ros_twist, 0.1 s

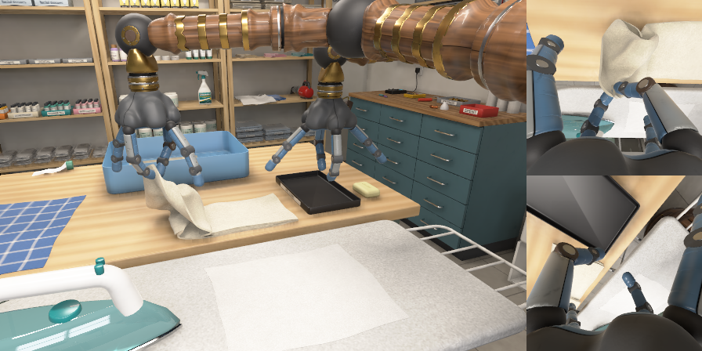R 682 209 127, -1 0 -100, -98 18 1, 54, tips 0 -37 179, 146 0 158, 0 37 179, -145 0 158. L 709 620 161, 0 0 -100, 73 -69 0, 0, tips 0 12 176, 115 0 177, 4 -8 173, -115 0 177. Camera -67 622 424, 89 -29 -35, -32 -95 -2

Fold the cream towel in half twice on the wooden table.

right_twist: {linear: {x: 0.015, y: 0.165, z: -0.066}, angular: {x: 0.00, y: 0.01, z: 0.44}}
right_gripper: {position: 0.055}
right_thumb: {thumb_x: 0.000, thumb_y: 0.000, thumb_z: 0.000}
right_index: {index_x: 0.000, index_y: 0.000, index_z: 0.000}
right_middle: {middle_x: 0.000, middle_y: 0.000, middle_z: 0.000}
right_ring: {ring_x: 0.000, ring_y: 0.000, ring_z: 0.000}
left_twist: {linear: {x: -0.006, y: 0.140, z: -0.083}, angular: {x: 0.00, y: 0.00, z: 0.67}}
left_gripper: {position: 0.000}
left_thumb: {thumb_x: 0.000, thumb_y: 0.000, thumb_z: 0.000}
left_index: {index_x: 0.000, index_y: 0.000, index_z: 0.000}
left_middle: {middle_x: 0.000, middle_y: 0.000, middle_z: 0.000}
left_ring: {ring_x: 0.000, ring_y: 0.000, ring_z: 0.000}
